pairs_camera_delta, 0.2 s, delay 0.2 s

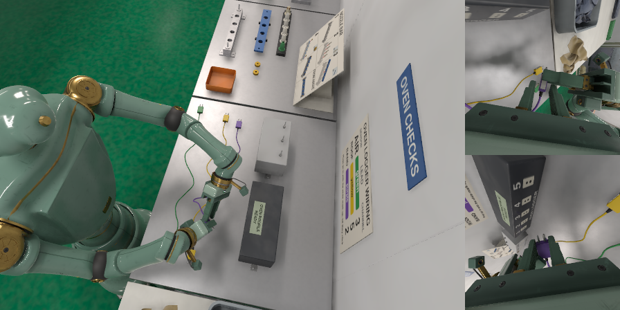R -78 239 1035, 46 -8 89, -69 59 41, 24. L -80 207 1040, -32 92 25, -45 8 -89, 28. Base. Camera 1143, 4 -51 -86

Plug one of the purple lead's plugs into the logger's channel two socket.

R: grip=-24 | L: position x=-4 y=+15 z=+4 rotation rx=+0.0 ry=+0.0 rz=-0.1 | base forward=+0 left=+0 turn_left=+0.0
